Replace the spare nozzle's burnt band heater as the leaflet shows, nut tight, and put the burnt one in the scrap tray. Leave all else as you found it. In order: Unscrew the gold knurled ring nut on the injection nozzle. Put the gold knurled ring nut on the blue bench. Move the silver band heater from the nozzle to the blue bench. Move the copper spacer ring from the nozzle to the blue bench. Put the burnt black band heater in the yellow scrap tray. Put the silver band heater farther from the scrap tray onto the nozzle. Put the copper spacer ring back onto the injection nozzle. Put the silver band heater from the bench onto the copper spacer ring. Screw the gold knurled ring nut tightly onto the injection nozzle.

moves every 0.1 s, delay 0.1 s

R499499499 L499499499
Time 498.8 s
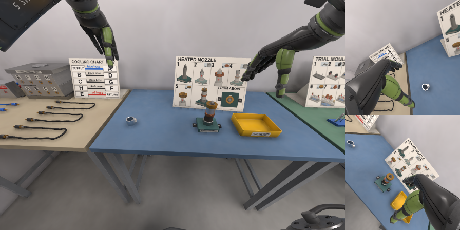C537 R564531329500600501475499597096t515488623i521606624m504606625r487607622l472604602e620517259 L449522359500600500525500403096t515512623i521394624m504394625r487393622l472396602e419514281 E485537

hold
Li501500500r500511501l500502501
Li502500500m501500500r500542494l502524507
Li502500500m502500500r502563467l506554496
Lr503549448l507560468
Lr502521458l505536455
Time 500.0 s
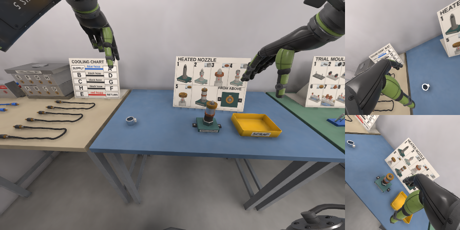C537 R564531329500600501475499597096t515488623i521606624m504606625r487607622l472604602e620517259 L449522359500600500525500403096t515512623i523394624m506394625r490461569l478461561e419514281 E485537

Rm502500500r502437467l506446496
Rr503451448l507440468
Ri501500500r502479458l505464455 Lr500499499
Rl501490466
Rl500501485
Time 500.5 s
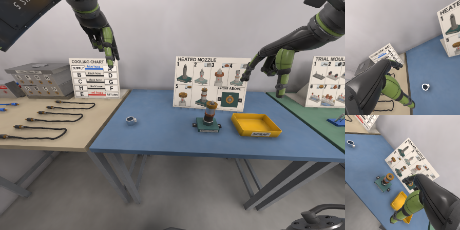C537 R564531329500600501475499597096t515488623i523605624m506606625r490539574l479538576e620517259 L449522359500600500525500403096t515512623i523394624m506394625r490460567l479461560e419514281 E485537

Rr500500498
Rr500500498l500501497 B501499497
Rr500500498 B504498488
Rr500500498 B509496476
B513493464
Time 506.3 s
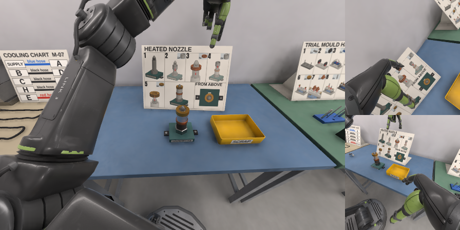C543 R604548266446584490482500598096t515488623i524605624m506606625r490540567l479539559e626546183 L538520365500600500462500407096t515512623i523394624m506394625r490460566l479461560e466511320 E522543

R475501510507477514500e509517528 Le499498500
R473499510508477513500e508512529
R470496510509475513500e507508533 L498500499e500499499
R473496512508477511500e506503535 Le502502499
R488498523512481503500e505501542
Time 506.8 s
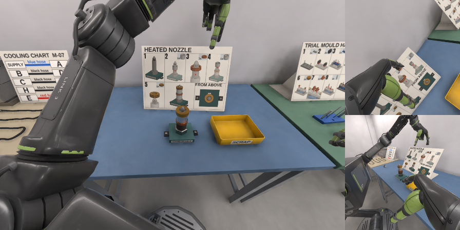C543 R590550271434571474444477579096t515488623i524605624m506606625r490540567l479539559e631556199 L538520365500600500462500407096t515512623i523394624m506394625r490460566l479461560e466511320 E522543

R503503538517484495500e503497552
R507505546519484491500e499490555 Le500499500
R504504546519485489500e494483552
R501501543517486488500e491481550
R500497538515486486500e487477546
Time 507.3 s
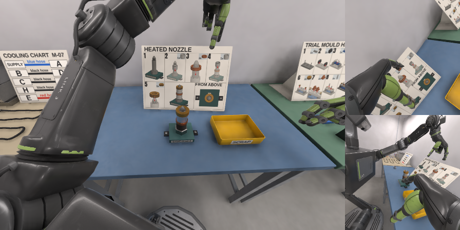C543 R590551290449583476420464547096t515488623i524605624m506606625r490540567l479539559e631551225 L538520365500600500462500407096t515512623i523394624m506394625r490460566l479461560e466511320 E522543

R498495535514487486500e485473540
R498493531512488486500e483472535
R498491527511489486500e483472530
R498490523509490487500e482475526
R497489519508491488500e482476522
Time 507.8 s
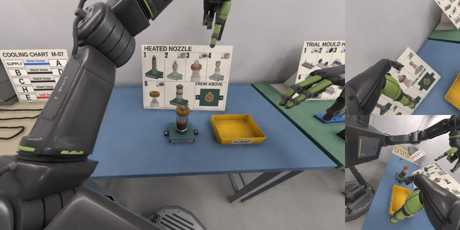C543 R591549309476596489404478518096t515488623i524605624m506606625r490540567l479539559e623537246 L538520365500600500462500407096t515512623i523394624m506394625r490460566l479461560e466511320 E522543

R497489515507492489500e483479518
R498488512506493490500e484481514
R498489509505495492500e487485511
R499492506503496493500e489488508
R499494503502497496500
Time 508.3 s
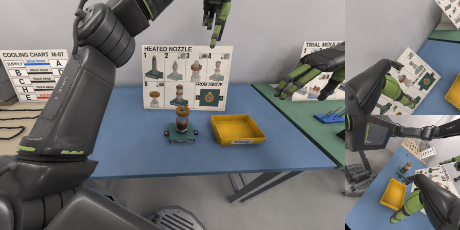C543 R591544318496600498400496503096t515488623i524605624m506606625r490540567l479539559e615526255 L538520365500600500462500407096t515512623i523394624m506394625r490460566l479461560e466511320 E522543

R499496501501499498500
R499498500
hold
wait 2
R498499499
R497498498
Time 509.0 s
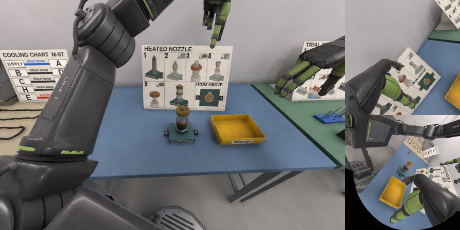C543 R591542319500600500400500500096t515488623i524605624m506606625r490540567l479539559e613524256 L538520365500600500462500407096t515512623i523394624m506394625r490460566l479461560e466511320 E522543

hold
hold
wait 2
L500499499500500499500
L503499498499500497500
L506500496498501494500
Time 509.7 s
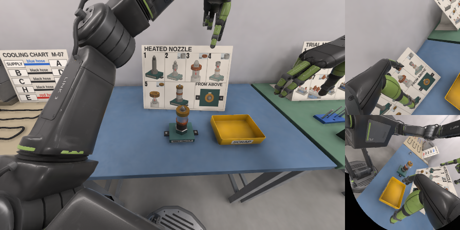C543 R591542319500600500400500500096t515488623i524605624m506606625r490540567l479539559e613524256 L538520365501600500462500407096t515512623i523394624m506394625r490460566l479461560e466511320 E522543

L509500495497502491500e496502502
L512500493495502489500e495500501
L515498491493501487500e495501501
L518497488492501484500e493503503
L520496486490501481500e490504504
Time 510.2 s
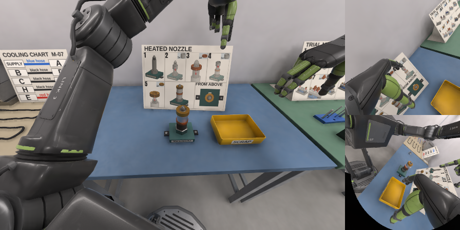C543 R591542319500600500400500500096t515488623i524605624m506606625r490540567l479539559e613524256 L546520361520597490460499408096t515512623i523394624m506394625r490460566l479461560e464512320 E522543

L520494483487501479500e489504504
L520490481484500477500e488504504
L520487479480500475500e487505505
L519482477477499474500e487506505
L516478477473498473500e486507505
